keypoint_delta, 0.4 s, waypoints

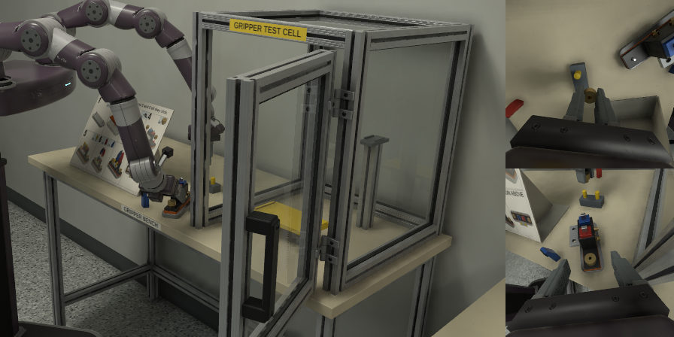R -216 635 1623, 18 61 77, 97 1 -24, 76. L -135 607 1867, 0 100 1, -89 0 -45, 22. Base. Camera 711, 1 32 95, 100 -4 0

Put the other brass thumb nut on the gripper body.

R500500500500500499500500499 L463525421519499512481500487 B500500500
